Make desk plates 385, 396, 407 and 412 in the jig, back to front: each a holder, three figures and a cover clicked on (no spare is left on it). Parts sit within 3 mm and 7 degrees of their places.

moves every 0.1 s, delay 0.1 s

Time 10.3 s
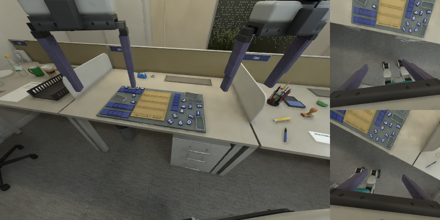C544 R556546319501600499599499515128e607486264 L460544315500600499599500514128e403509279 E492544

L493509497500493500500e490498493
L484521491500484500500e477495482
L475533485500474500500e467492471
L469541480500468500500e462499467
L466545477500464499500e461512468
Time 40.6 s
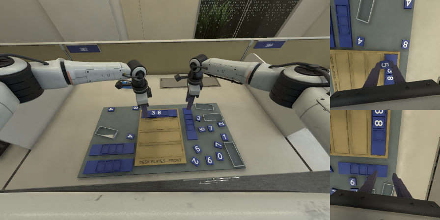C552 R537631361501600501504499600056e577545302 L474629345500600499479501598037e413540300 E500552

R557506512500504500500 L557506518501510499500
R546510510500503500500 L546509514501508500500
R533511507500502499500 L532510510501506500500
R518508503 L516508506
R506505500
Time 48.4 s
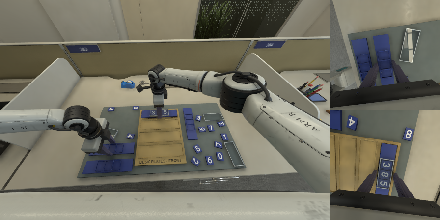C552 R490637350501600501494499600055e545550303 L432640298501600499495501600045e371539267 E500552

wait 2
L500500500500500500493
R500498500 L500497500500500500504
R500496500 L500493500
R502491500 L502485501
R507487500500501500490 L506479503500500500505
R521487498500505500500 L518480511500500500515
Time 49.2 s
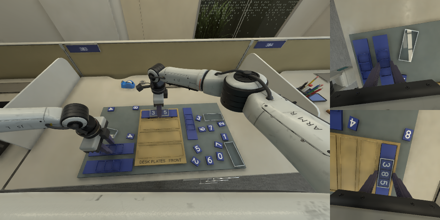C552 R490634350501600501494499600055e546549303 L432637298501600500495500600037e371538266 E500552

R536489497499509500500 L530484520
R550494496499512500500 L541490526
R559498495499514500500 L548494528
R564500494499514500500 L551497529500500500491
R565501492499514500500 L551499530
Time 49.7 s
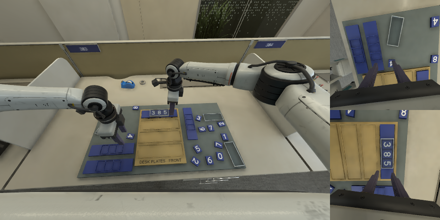C552 R512630348501600501512499599045e570544304 L450629310501600499495501600052e384536283 E500552

R563504491499514499500 L550500530e548497533
R559507492499514499500 L549500529
R546512494500511500500 L549503529
R532515495500508500500 L547506527
R517511497 L537508521
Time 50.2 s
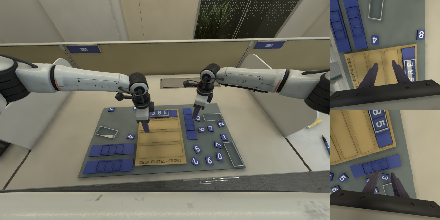C552 R544633344501600501536499593045e596544295 L478630326500600499495501600049e411538300 E500552

R506506499 L526508515
R502502499 L513506509
L504503504
L500502501
hold
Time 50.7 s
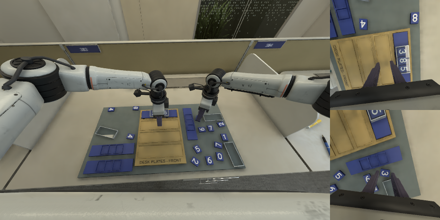C552 R549637343502600500539499592045e599545293 L491633333501600499495501600038e425542303 E500552

hold
R500500500500501500500
hold
hold
L497499498
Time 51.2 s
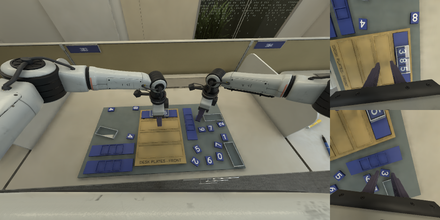C552 R549637343502600500540499592045e599545293 L491634333501600500495501600038e425542303 E500552

L491498494
L478497488
L466497481500500500512
L457496477
L452497475
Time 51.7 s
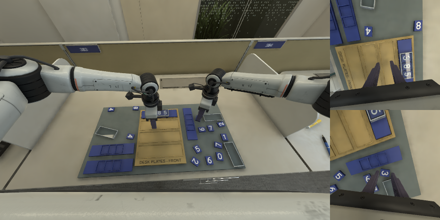C552 R549637343502600500540499592045e599545293 L481632328501600500495500600038e414540301 E500552

L450498472e452491477
Re498497502 L450499469e454490471
L451498467
L453497467499499501500
L453501471
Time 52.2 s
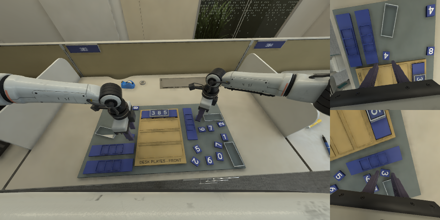C552 R548636343502600500540499592045e599544293 L455631312502600501495500600050e388536286 E500552

L455505476
L463509481
L473512486
L485510491
L495506496
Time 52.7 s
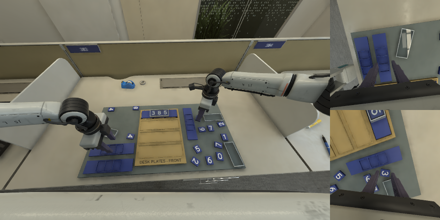C552 R549636343502600500540499592045e599544293 L434633300501600500494500600050e371537266 E500552

hold
L500501500
hold
hold
L500505500
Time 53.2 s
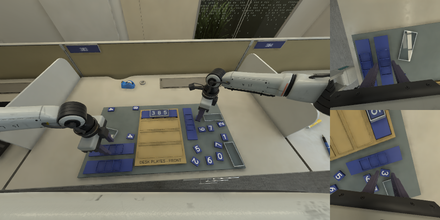C552 R549637343502600500540499592045e599544293 L432636298501600500494500600050e370538265 E500552

L501510499
L501511499
L501510498
L500507499
L500504500500500500488
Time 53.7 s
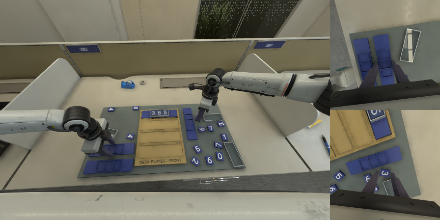C552 R549637343502600500540499592045e599544293 L432640297501600500494501600050e371540267 E500552

L500502500
L500501500
hold
hold
hold
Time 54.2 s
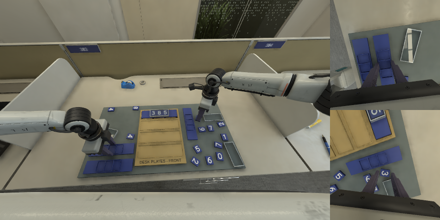C552 R548637343502600500540499592045e599544293 L432641297501600500494500600043e371540267 E500552

hold
L500497500500500500493
L500493500500500500504
L501484501
Re500501500 L505478503e500489501
L517477511e508488514
L529481518e519492529
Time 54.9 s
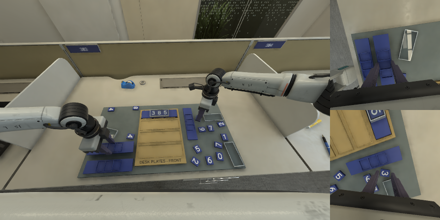C552 R548636343502600500540499592045e599545293 L433635298501600500494500600043e371538266 E500552

L540489526e531494541
L547496530e540497545
L550499531e542500541
L550500530501501499500
L551500532
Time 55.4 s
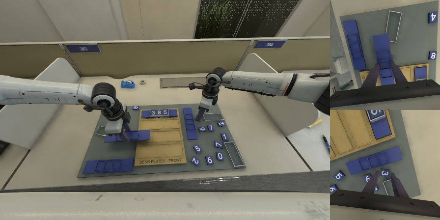C552 R548636343502600500540499592045e599544293 L452629310500600499494501600043e389534287 E500552

L551501534
L550502533
L546505529
L537507522
L526507515
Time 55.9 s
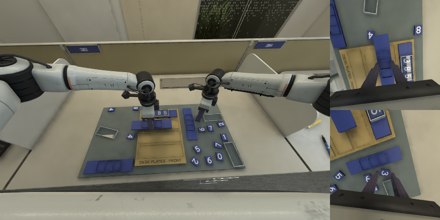C552 R549637343502600500540499592045e599545293 L480631328500600499495501600043e417540302 E500552

L513505508
L504503502
hold
hold
L500500500
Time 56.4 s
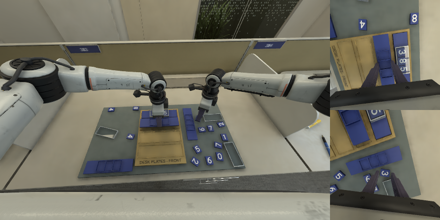C552 R549637343502600500540499592045e599545293 L490634333501600500495500600043e424542303 E500552

hold
R500501500 L500501500
R500504500 L500505499
R500508500 L500509499500501500500
R499510500 L501510500
R499509500 L501509500
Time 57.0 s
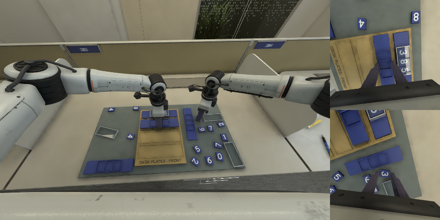C552 R549639343502600500540499592045e599546293 L490637333501600500496500600043e425544303 E500552

R500506499 L501508500
R501503499500500500489 L500505500500500500514
L500502500500500500506
R500500500
hold
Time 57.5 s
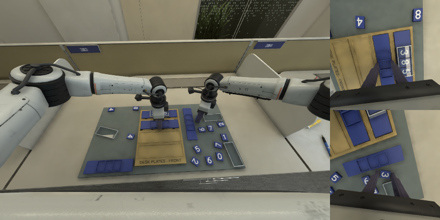C552 R549642343502600500540499592045e598547293 L490639333501600500496500600043e426546303 E500552

hold
hold
hold
R499497500500500500496 L500498499
R499492500 L500495499
R498482499500499500500 L498490500500498500500
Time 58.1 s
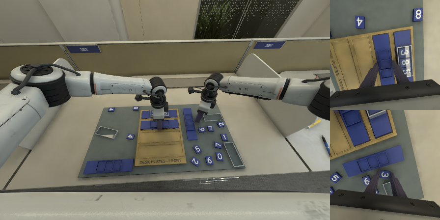C552 R548641343502600500540499592038e598547293 L490639333501600500496500600049e426546303 E500552

R495474498499498500500 L495485500500494500505
R481474497499496500500 L485485497500483500500e484487498
R466479496500493500500 L474487495500470500500e474487495
R453488492500491499500 L465492493499459500500e468491492
R445496489500489500500 L458496493499452500500
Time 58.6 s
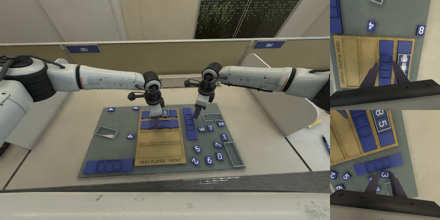C552 R540629342501600500534499594038e595542295 L483632331501600500470500595049e418540302 E500552

R442500489500488500500 L454499493500449500500
R441501490500488500500e457500514 L454499493500449500500
R442502490500488501500 L455500491500449500500
R443503491500489501500 L456499490500449500500
R444505490500489501500 L457499491499449500500
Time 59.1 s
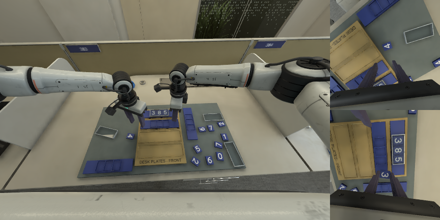C552 R509628336502600500512500599038e573542303 L458630327501600502405501530054e396537292 E500552

R446505489501489500500 L456500493499449501500e471498477
R456506490501491500500 L455501493499449501500e471497474
R469507492500494501500 L455500493500449500500e473499472
R485505496500497501500 L455503492500449500500e474500470
R495502500 L456506493499452501500
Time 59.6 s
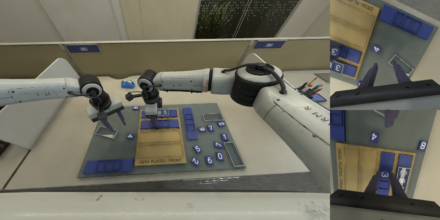C552 R483631330502600500495500600038e550546304 L434630321500600502422501437054e379537277 E500552

R500501501 L465510495499462501500
L476513497500473501500
L487511499500485501500
L495507500500495500500
hold
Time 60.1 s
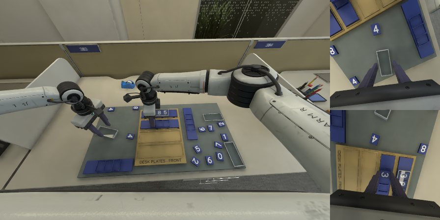C552 R482632330502600500494500600038e549546304 L418635318499600501474500404054e372539267 E500552

hold
hold
R500505502
R500509502
R500511501
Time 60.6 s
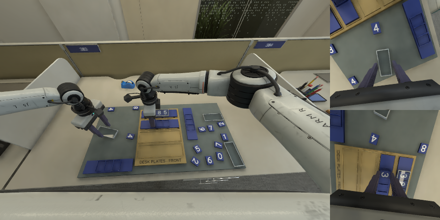C552 R482633331502600500494500600038e549547304 L417636318499600501475501403054e372539267 E500552

R500509501
R500506501
R500504500501500500514
R500502500501500500512
hold
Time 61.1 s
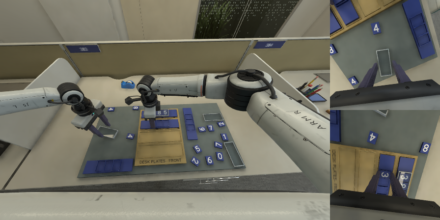C552 R482637331502600501494499600038e548549303 L417636318499600501475501403054e372539267 E500552

hold
hold
hold
hold
R500497500
R500495500
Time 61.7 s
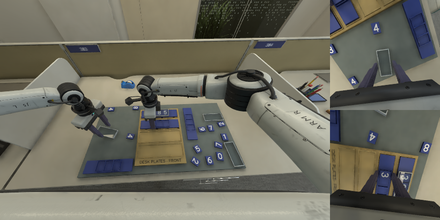C552 R482637331502600501494499600050e548549303 L418636318499600501475501403054e372539267 E500552

R502490501500498500500
R506486500499495500493
R520487498499486500500
R536491496500477500500
R549494495500468500500
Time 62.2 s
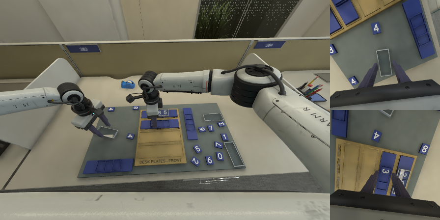C552 R486632331501600501483500599047e554546304 L418636318499600501475501403054e372539267 E500552

R556497493500462500500
R558499493499460500500
R559499493499460499500
R560501494499459499500
R560503494499459500500
